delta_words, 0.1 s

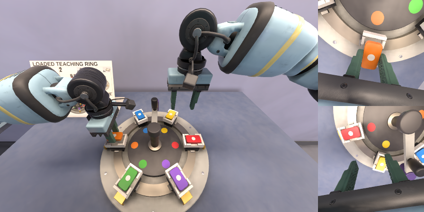R 80 236 272, 0 100 0, -100 0 -1, 54. L -167 341 224, 0 100 0, 0 0 -100, 31. Base. Head 0 41. Camera 450, 0 66 75, 100 0 0

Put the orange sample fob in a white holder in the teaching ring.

R right 0 tipaway 0 L left 1 down 5 tipaway 0 close 8 E501500
